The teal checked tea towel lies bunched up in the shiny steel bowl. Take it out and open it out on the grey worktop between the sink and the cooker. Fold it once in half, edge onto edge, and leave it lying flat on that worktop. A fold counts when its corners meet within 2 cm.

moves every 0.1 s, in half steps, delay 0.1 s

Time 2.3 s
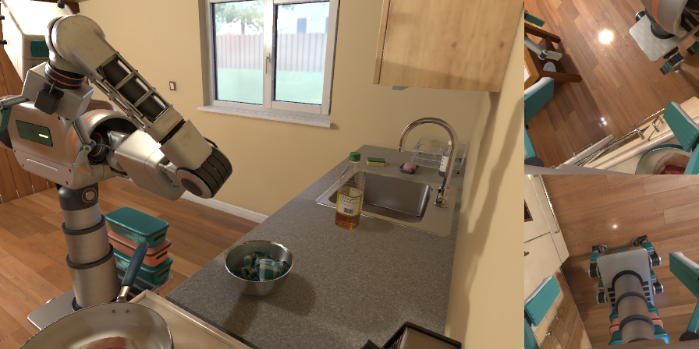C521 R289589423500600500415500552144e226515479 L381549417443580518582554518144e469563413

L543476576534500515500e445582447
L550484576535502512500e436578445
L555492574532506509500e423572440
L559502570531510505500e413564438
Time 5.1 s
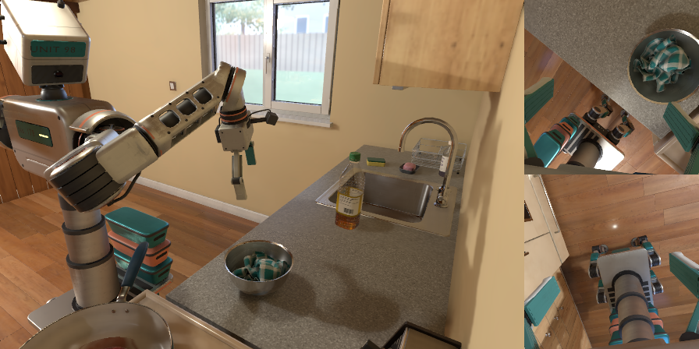C521 R289590423500600500415500552144e226515479 L492581446516596521485524404144e425552381

L538538456479540494500e492446509
L534534457479536492500e491452508
L530530458481532493500e495454510
L527524461482526492500e501460513
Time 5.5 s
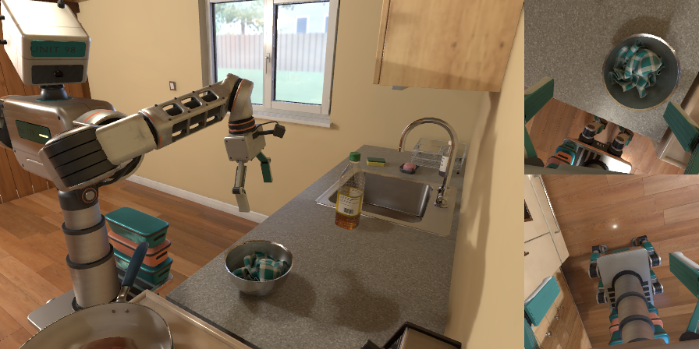C521 R289589423500600500415500552144e226515479 L499588439521598503461511408144e423543382

L525520465482522492500e499462511
L522516467485520492500e498466510
L518514469486516491500e498472510
L516510473488514492500e497474508
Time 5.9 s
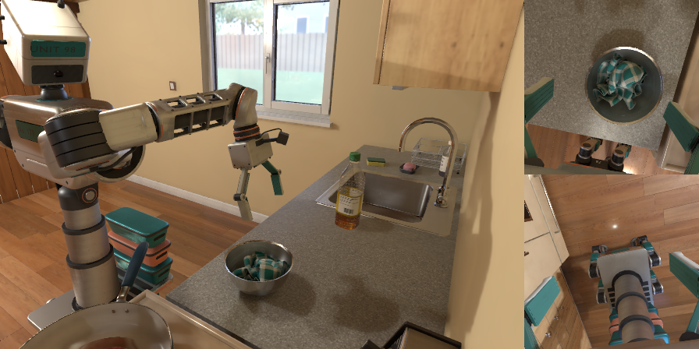C521 R289589423500600500415500552144e226515479 L503592432524596490448504414144e423536384

L513508478489510494500e499478508
L510506484493508495500e501482507
L508504488495506497500e500490503
L505504490e500492503
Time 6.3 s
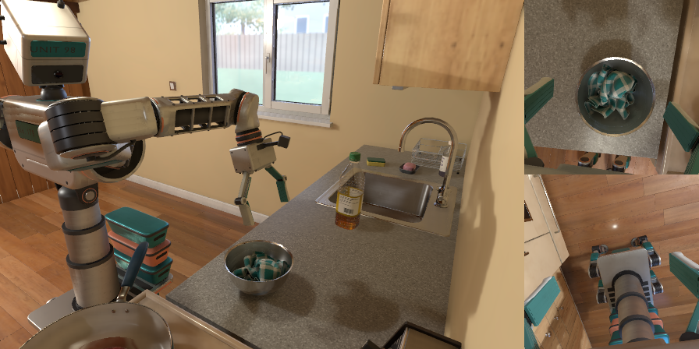C521 R289589423500600500415500552144e226515479 L506593428527595482442500418144e423532386

L502502496499502498500
hold
L500500500
hold
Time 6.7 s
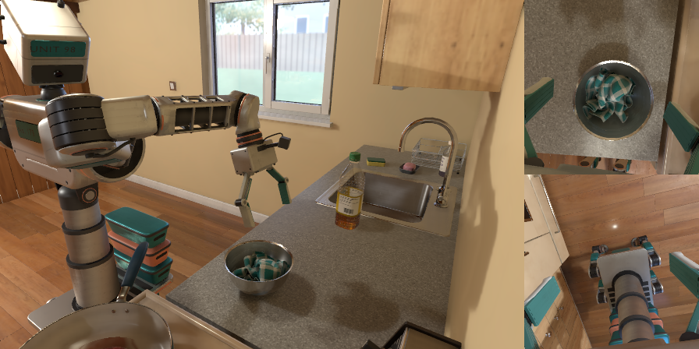C521 R289589423500600500415500552144e226515479 L506594427527594480441500419144e423530386

hold
L507526502500500500461
L511552504500500500460
L515572505500500500460
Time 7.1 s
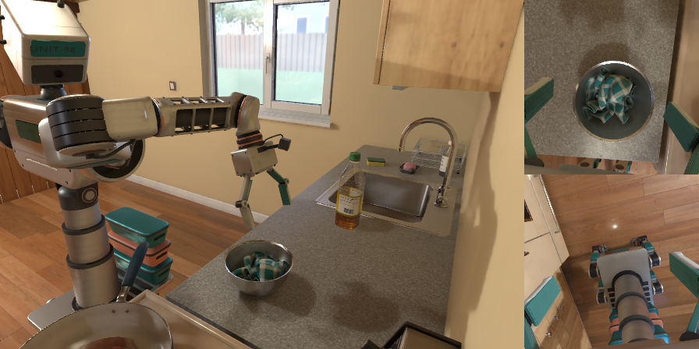C521 R289589423500600500415500552144e226515479 L507596427527594480441500419144e423531386

L518576505
L518576505500500500460
L518574505500500500460
L515566502500500500460
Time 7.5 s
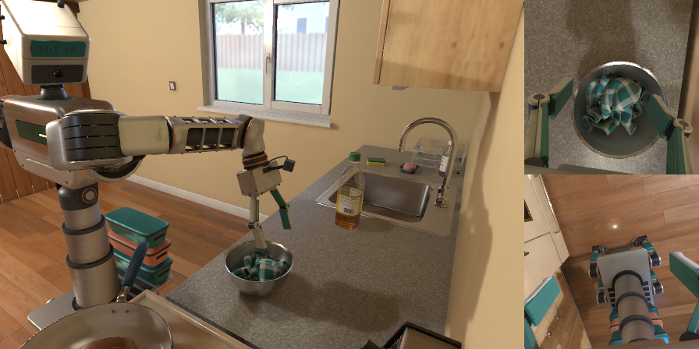C521 R289589423500600500415500552144e226515479 L510609428527594480441500419104e428536386

L514556498499500498460
L513548494499500498460
L512542492502500499460
L511540491502500499473
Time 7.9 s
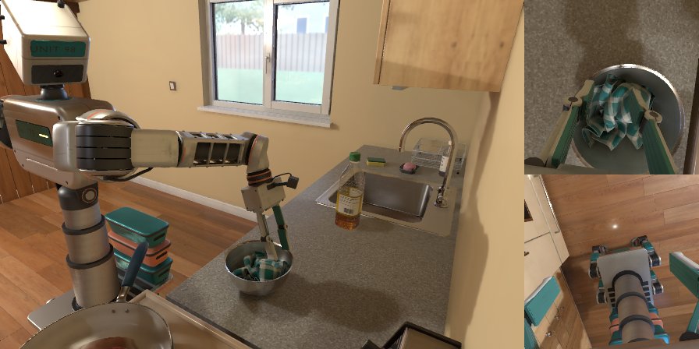C521 R289589423500600500415500552144e226515479 L512619427527594479441499419042e432541386

L511538491
L508528493
hold
hold
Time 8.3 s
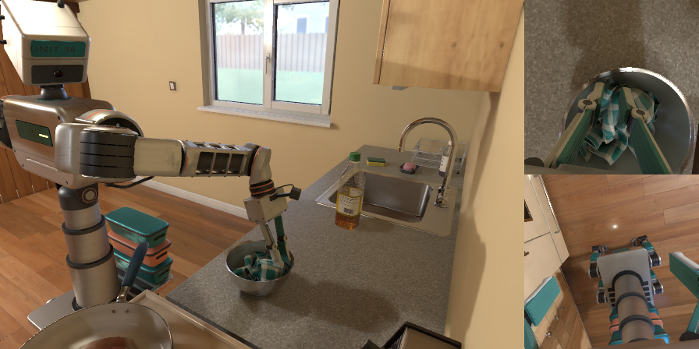C521 R289589423500600500415500552144e226515479 L514625426527594480441500419022e433544386

L500500500500500500478
hold
hold
hold
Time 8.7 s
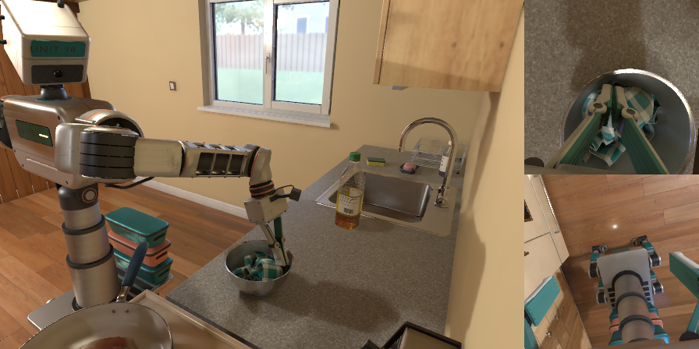C521 R289589423500600500415500552144e226515479 L514625426528594480441500419002e433544386

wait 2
L498472501
L496442501
L493420501
L491416502
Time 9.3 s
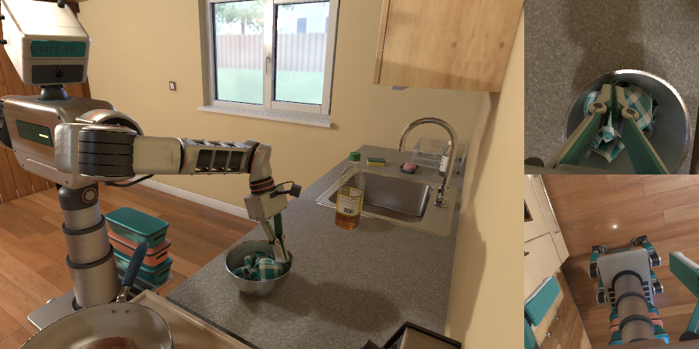C521 R289589423500600500415500552144e226515479 L514621426528594480441500419002e432542386

L493416501
L494414502
L491402502497500497500
L490386504496500495500
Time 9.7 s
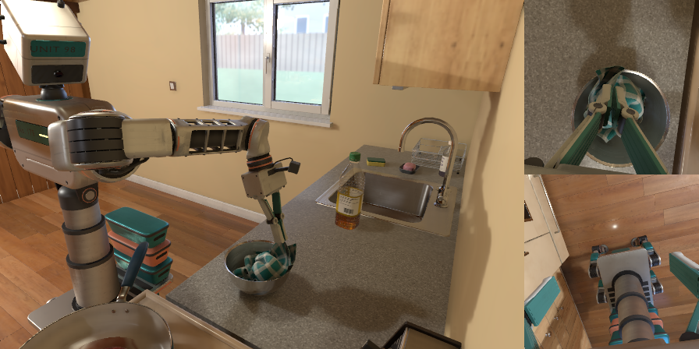C521 R289589423500600500415500552144e226515479 L512606426528594480441500419002e429537386

L488374505493500492500e477448513
L487368506493500492500e475442517
L487368506493500492500e475440520
L486366505493500492500
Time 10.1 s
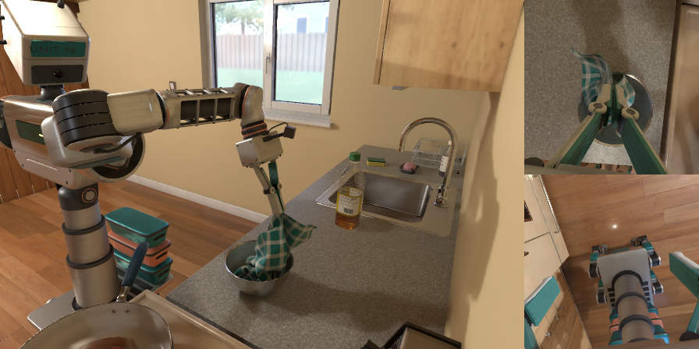C521 R289590423500600500415500552144e226515479 L510585427532592477441500419002e425528388

L486366505493500492500
L487366506493500492500
L485366508495500491500
L487366509494500490500e471436536
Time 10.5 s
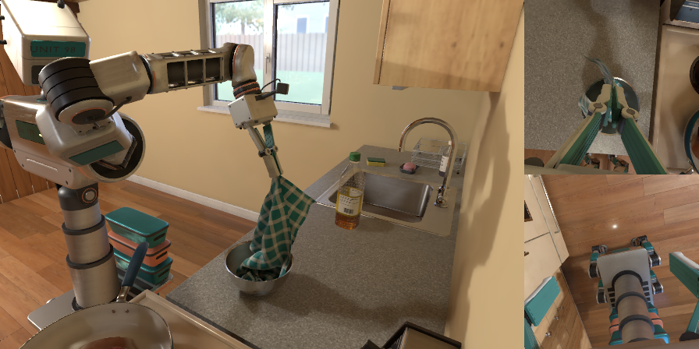C521 R289589423500600500415500552144e226515479 L508562428536590474441500419002e420516393

L487366509e473440539
L488366513496498495500e479440545
L489368518497496497500e481440551
L489368521499494498500e485440556
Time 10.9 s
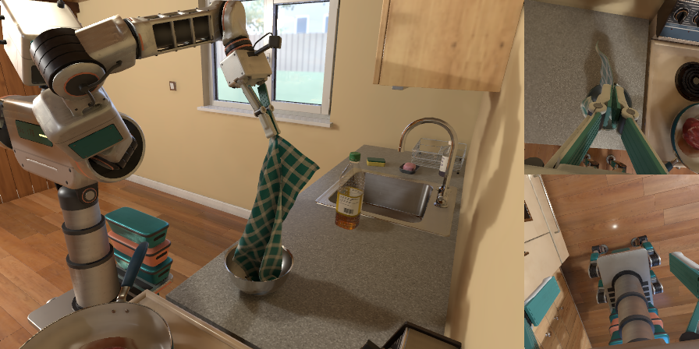C521 R289590423500600500415500552144e226515479 L505538430540587471441500419002e415505400

L489368523499492498500e488442559
L487370528500492500500e490442565
L483376539500492500500e491442572
L478384557499492498500
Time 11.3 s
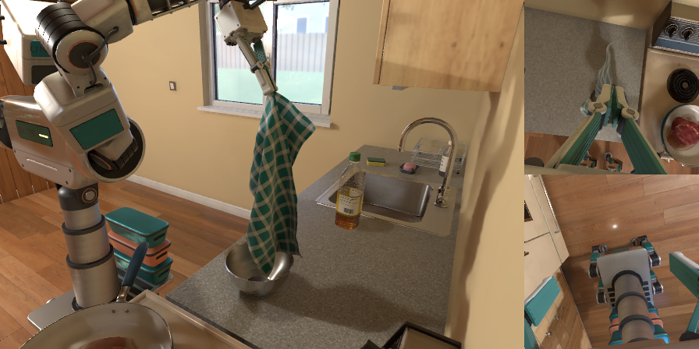C521 R289589423500600500415500552144e226515479 L503515433541587472445500417002e412494410

L469404580499488498500
L462428600499482498500
L459458614500480500500
L455482622502478499500e480476541
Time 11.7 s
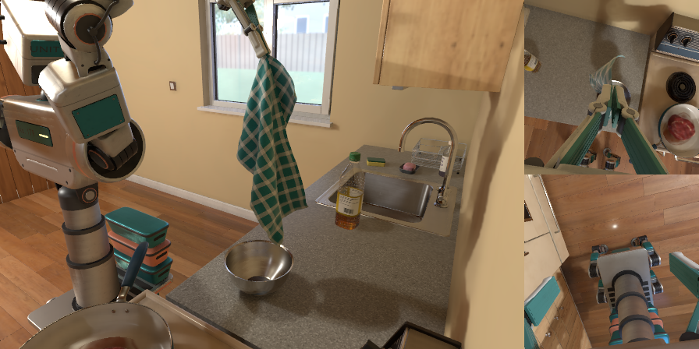C521 R289589423500600500415500552144e226515479 L498497446543586475450499413002e410484424

L455498625503480500500e484480536
L454506626501480502500e485482534
L454510626501482502500e486482542
L453512629501480502500e487482543
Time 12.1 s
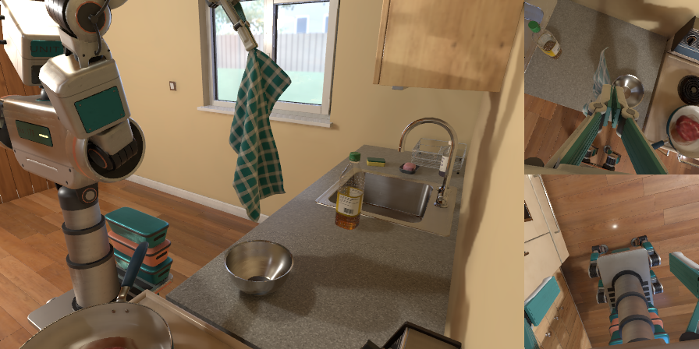C521 R289589423500600500415500552144e226515479 L491495468546586480461500408002e406480431

L452514627501480502500e490484543
L454520623501480502500
L459542616503480503500
L462564605502482506500
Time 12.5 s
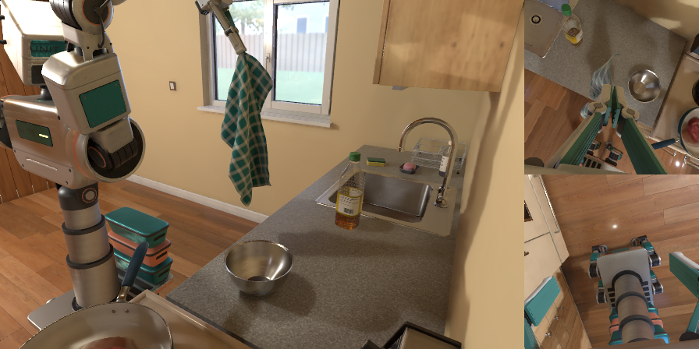C521 R289589423500600500415500552144e226515479 L482497490548586485472499404002e404477439

L469590583504488510500
L476610561505494514500e526506496
L483626539506498516500e538510483
L489632523506500519500e545514476
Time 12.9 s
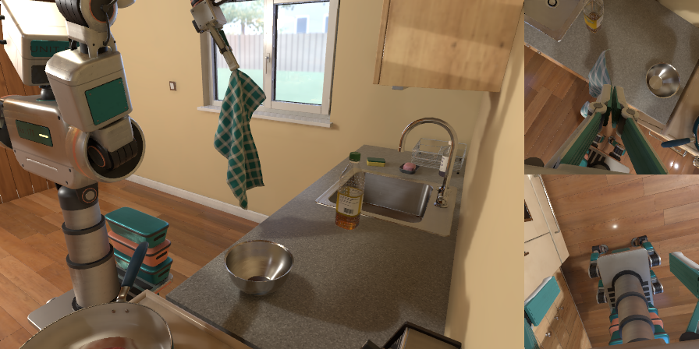C521 R289589423500600500415500552144e226515479 L476511506545589490480499402002e406476443

L492634515505500517500e548516476
L492626512503500516500
L495588510504498510500
L497544505
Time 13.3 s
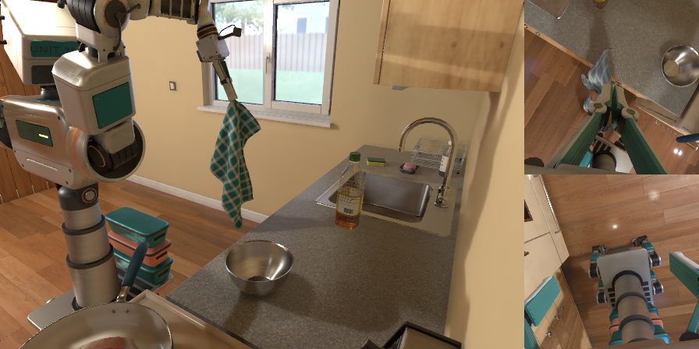C521 R289589423500600500415500552144e226515479 L475534510536593492480499402002e414479440

hold
L499500498501500502500
hold
L500500500
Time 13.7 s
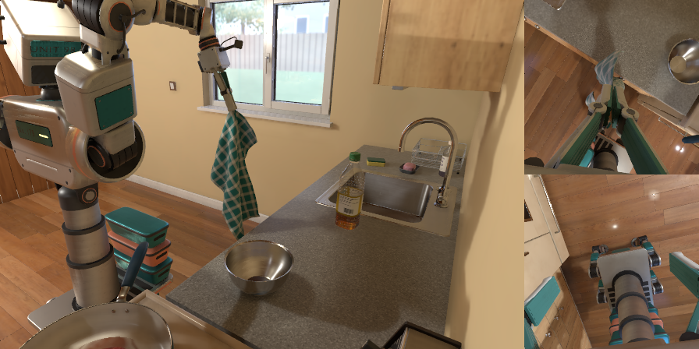C521 R289589423500600500415500552144e226515479 L474540510534594493481500402002e416480438

hold
hold
hold
hold
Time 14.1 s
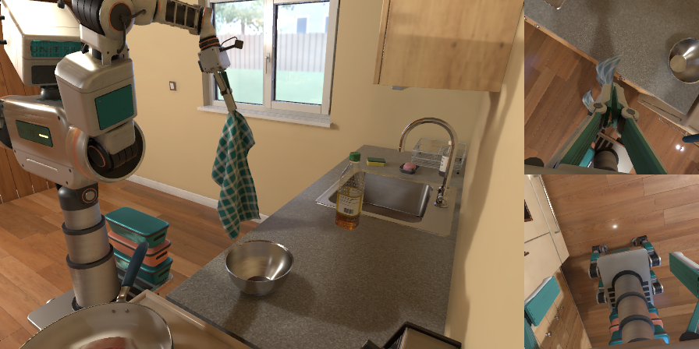C521 R289589423500600500415500552144e226515479 L474540510533594493480500402002e416480438

hold
hold
hold
hold
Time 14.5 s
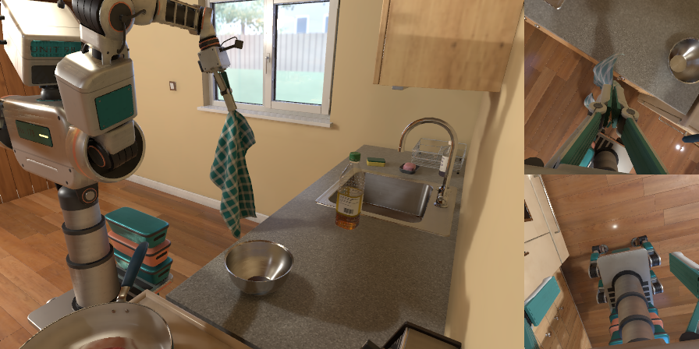C521 R289589423500600500415500552144e226515479 L474540510533594493480500402002e416480439

hold
hold
hold
hold
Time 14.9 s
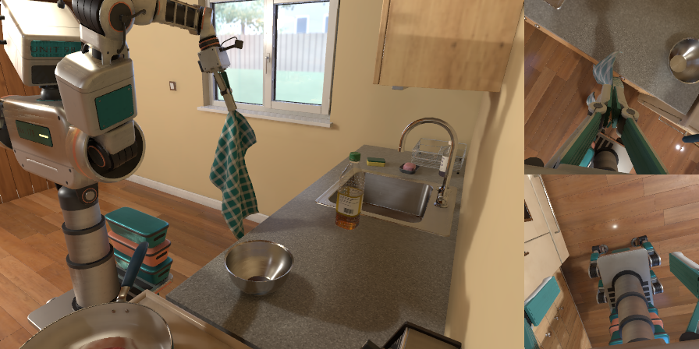C521 R289589423500600500415500552144e226515479 L474540510533594493480500402002e416480439

hold
hold
hold
hold
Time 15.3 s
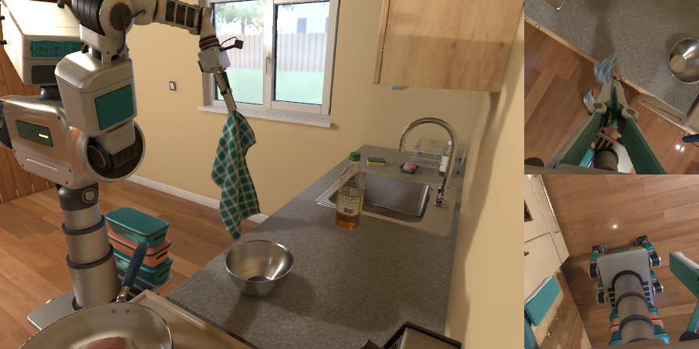C521 R289589423500600500415500552144e226515479 L474540510533594493480500402002e416480439

hold
hold
hold
hold
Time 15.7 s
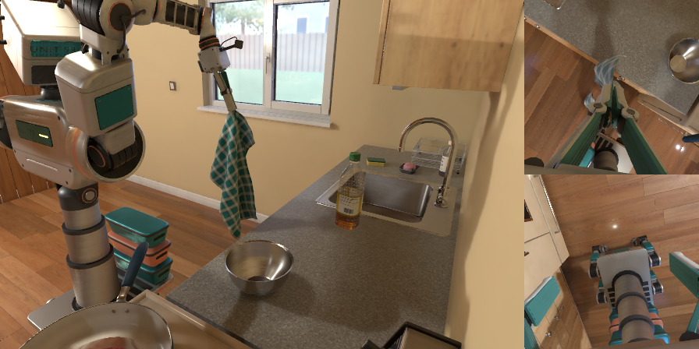C521 R289589423500600500415500552144e226515479 L474540510533594493480500402002e416480439

hold
hold
hold
hold
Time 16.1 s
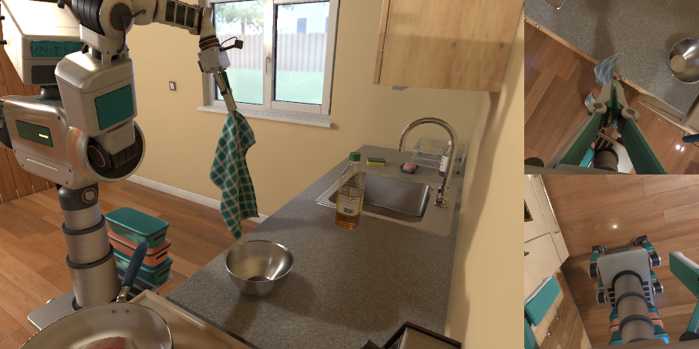C521 R289589423500600500415500552144e226515479 L474540510533594493480500402002e416480439

hold
hold
hold
hold
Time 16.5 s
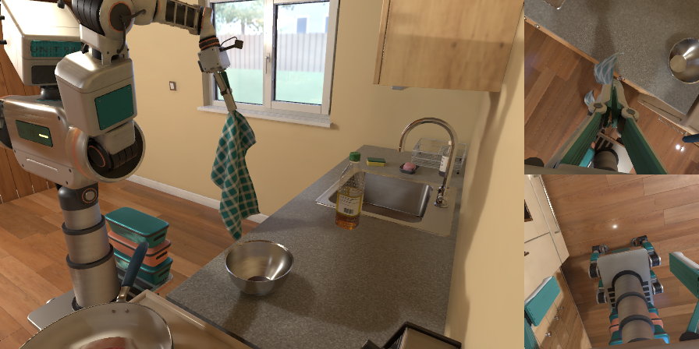C521 R289589423500600500415500552144e226515479 L474540510533594493480500402002e416480439

hold
hold
hold
hold
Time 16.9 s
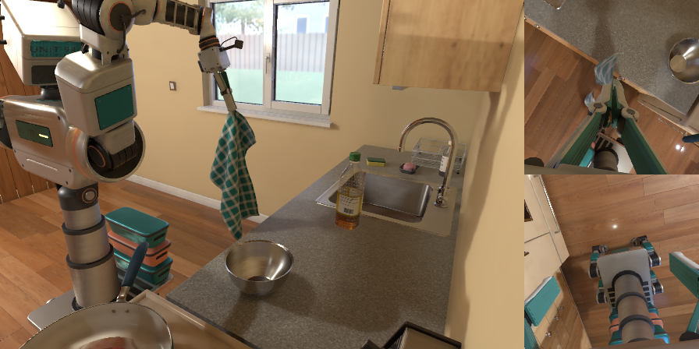C521 R289589423500600500415500552144e226515479 L474540510533594493480500402002e416480439

hold
hold
hold
hold
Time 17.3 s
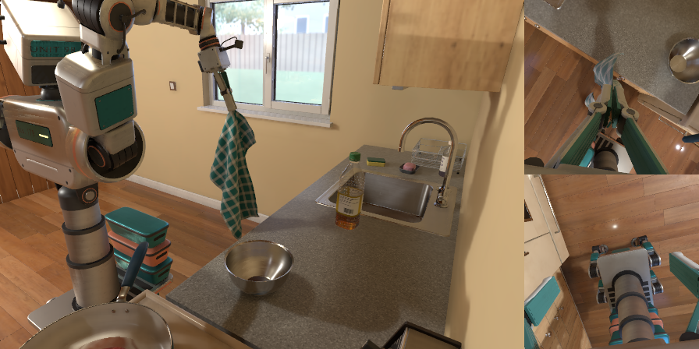C521 R289589423500600500415500552144e226515479 L474540510533594493480500402002e416480439

hold
hold
hold
hold
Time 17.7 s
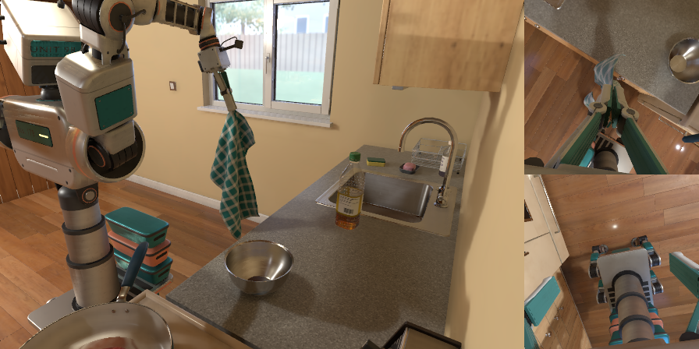C521 R289589423500600500415500552144e226515479 L474540510533594493480500402002e416480439

hold
hold
hold
hold
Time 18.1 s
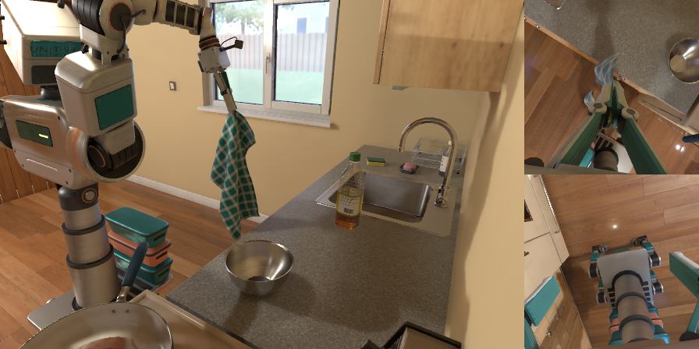C521 R289589423500600500415500552144e226515479 L474540510533594493480500402002e416480439

hold
hold
hold
hold
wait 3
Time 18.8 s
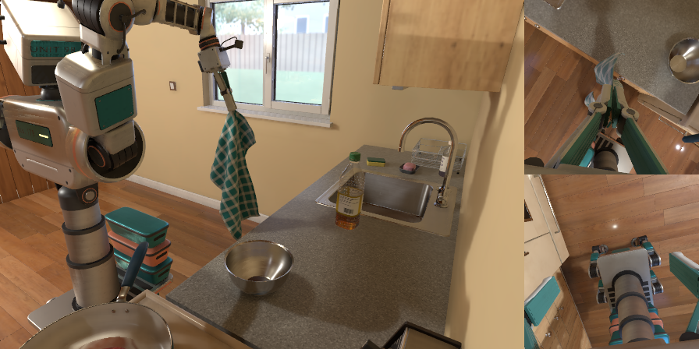C521 R289589423500600500415500552144e226515479 L474540510533594493480500402002e416480439

hold
hold
hold
hold
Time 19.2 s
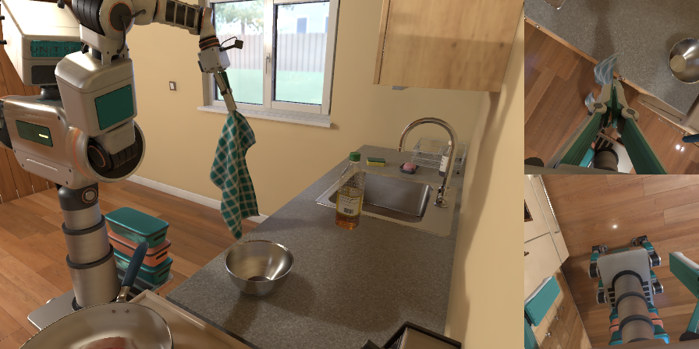C521 R289589423500600500415500552144e226515479 L474540510533594493480500402002e416480439

hold
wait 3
L490506506500488500500
L477514513500474500500
L471524515500464500500
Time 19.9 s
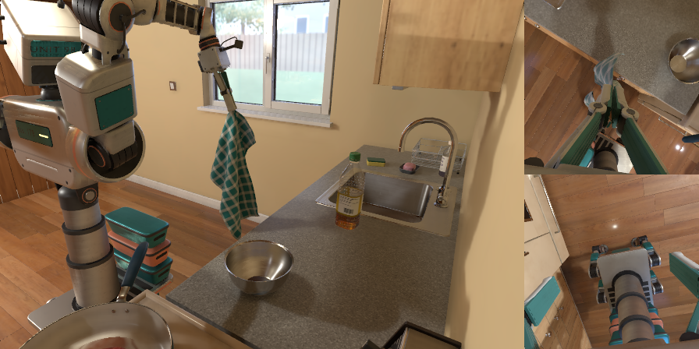C521 R289589423500600500415500552144e226515479 L474540510533594494482500402002e416480438

L472530514500462500500
L483546507500466500500e541528462
L490558504500472500500e548532463
L497568497501476502500
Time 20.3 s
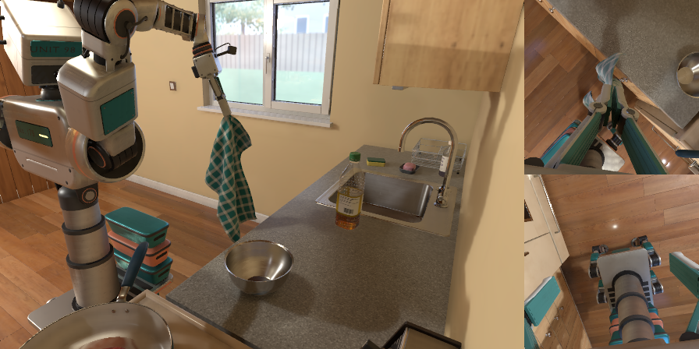C521 R289589423500600500415500552144e226515479 L469545513534594501503500400002e420483432

L502572493501478502500
L505572493501478502500
L503568495500478500500
L503546497
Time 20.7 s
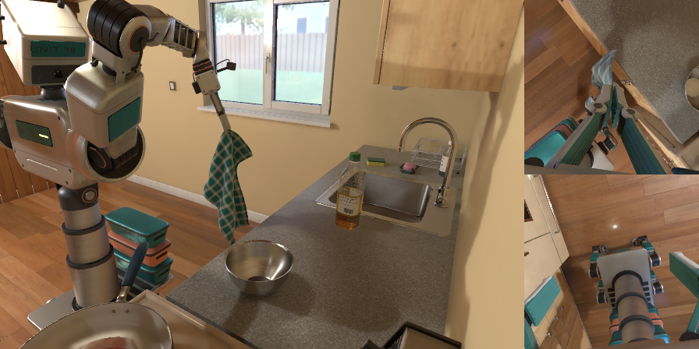C521 R289589423500600500415500552144e226515479 L469558512533594506517500401002e429490426

hold
L500506500
hold
hold
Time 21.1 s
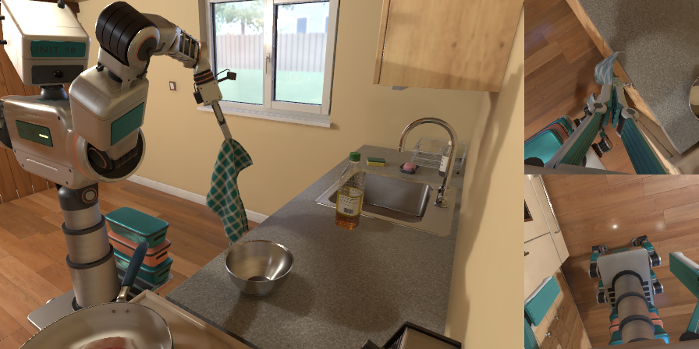C521 R289589423500600500415500552144e226515479 L470563512533594508523500403002e433492424

hold
hold
hold
hold
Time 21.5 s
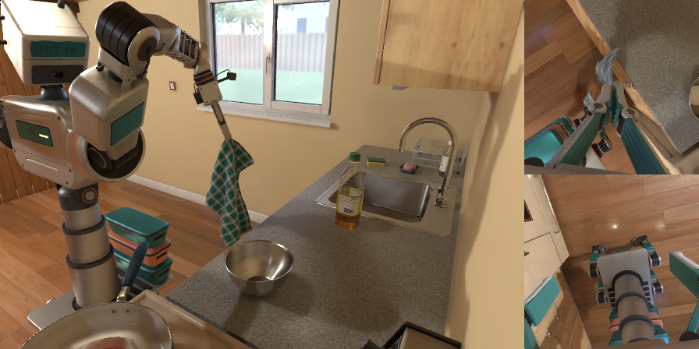C521 R289589423500600500415500552144e226515479 L470564512533594508523500403002e433492424

hold
hold
hold
hold
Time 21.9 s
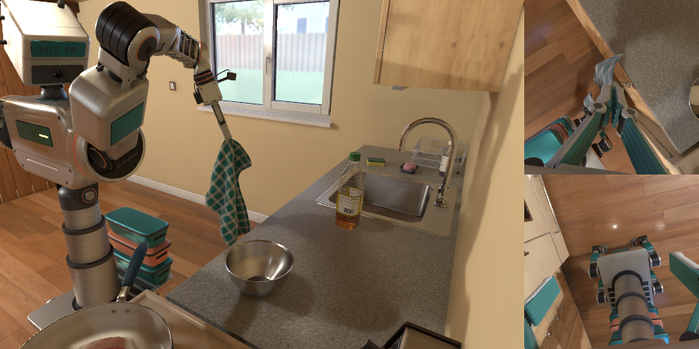C521 R289589423500600500415500552144e226515479 L470564512533594508523500403002e433492424

hold
hold
hold
hold
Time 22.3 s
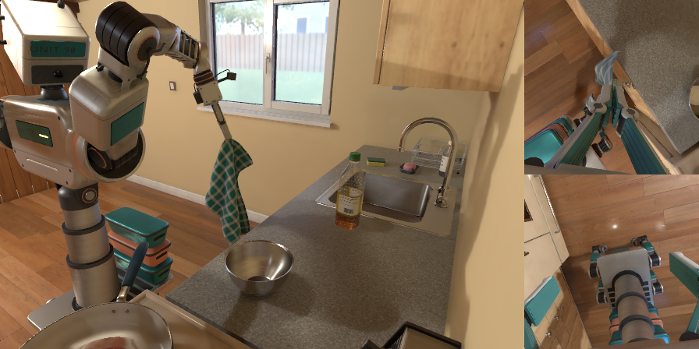C521 R289589423500600500415500552144e226515479 L470564512533594508523500403002e433492424

hold
hold
hold
hold
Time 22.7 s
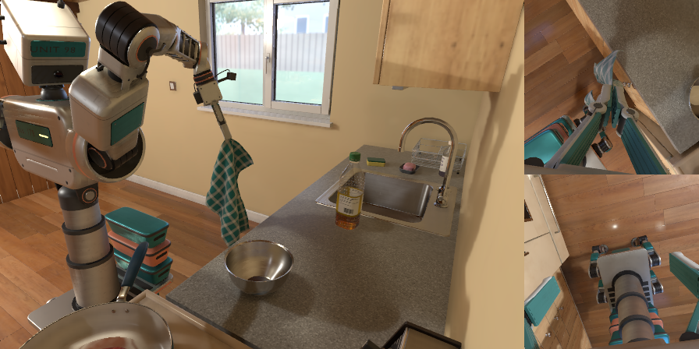C521 R289589423500600500415500552144e226515479 L470564512533594508523500403002e433492424

hold
hold
hold
hold
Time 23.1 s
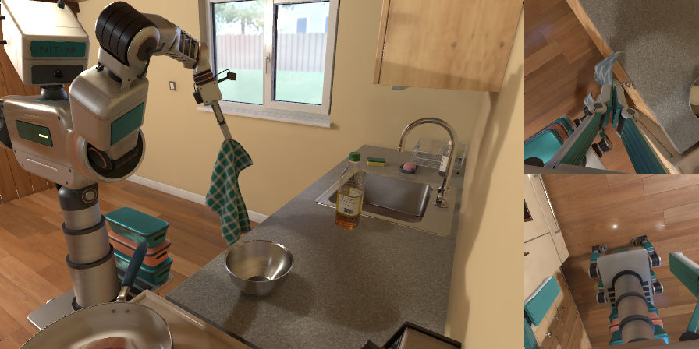C521 R289589423500600500415500552144e226515479 L470564512533594508523500403002e433492424

hold
hold
hold
hold
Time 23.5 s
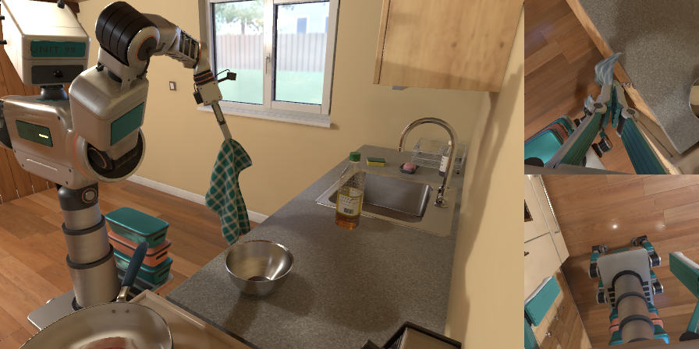C521 R289589423500600500415500552144e226515479 L470564512533594508523500403002e433492424

hold
hold
hold
hold
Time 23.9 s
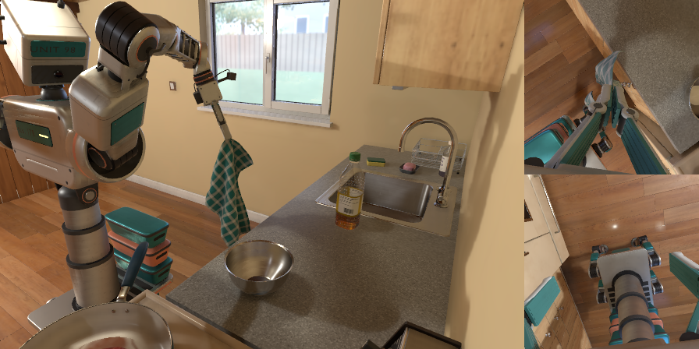C521 R289589423500600500415500552144e226515479 L470564512533594508523500403002e433492424

hold
hold
hold
hold
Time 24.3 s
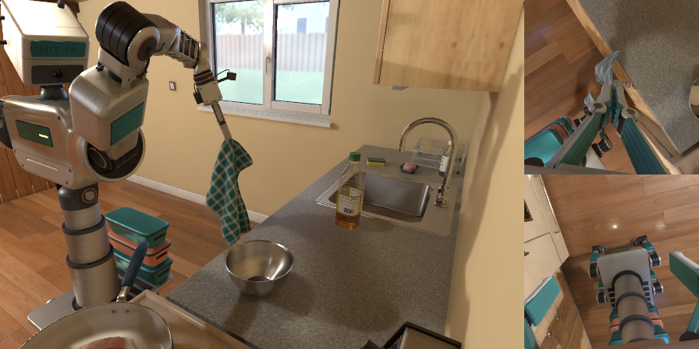C521 R289589423500600500415500552144e226515479 L470564512533594508523500403002e433492424

hold
hold
hold
hold
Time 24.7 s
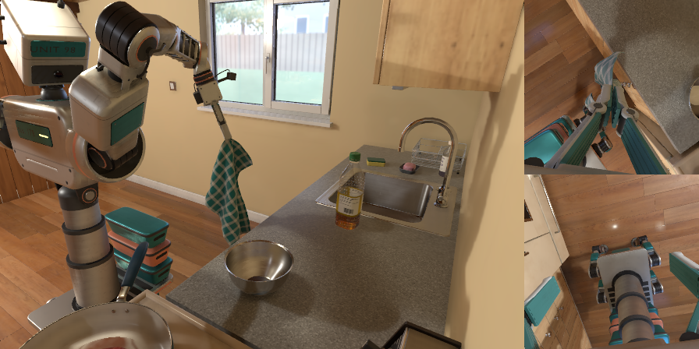C521 R289589423500600500415500552144e226515479 L470564512533594508523500403002e433492424

hold
hold
hold
hold
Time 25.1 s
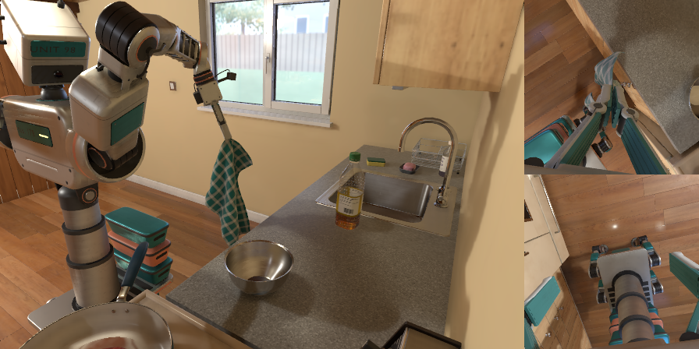C521 R289589423500600500415500552144e226515479 L470564512533594508523500403002e433492424

hold
hold
hold
hold
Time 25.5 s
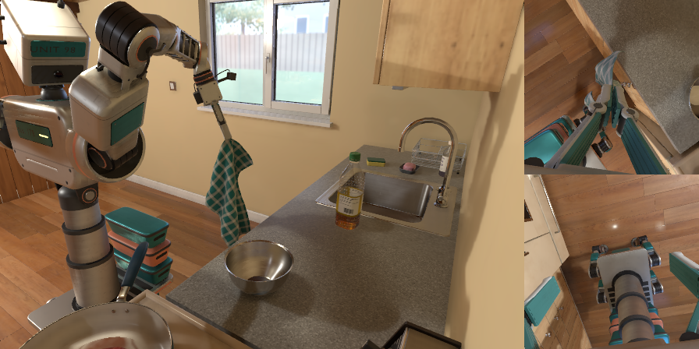C521 R289589423500600500415500552144e226515479 L470564512533594508523500403002e433492424

hold
hold
hold
hold
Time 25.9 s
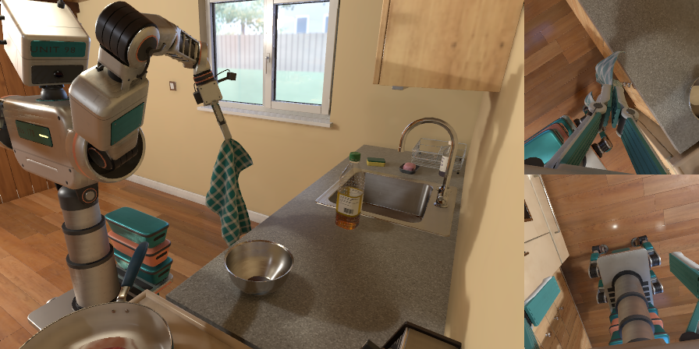C521 R289589423500600500415500552144e226515479 L470564512533594508523500403002e433492424

hold
hold
hold
hold
